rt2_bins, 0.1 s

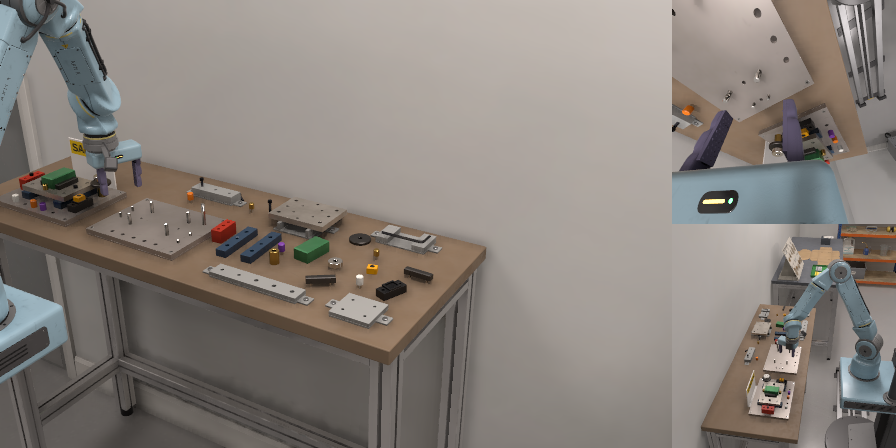R 446 32 103, 0 0 -100, -93 36 1, 63. Base. Camera -612 -1132 743, 78 45 -43, 50 -86 0

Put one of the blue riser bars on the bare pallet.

0 132 117 128 128 128 115 47 128 128 128
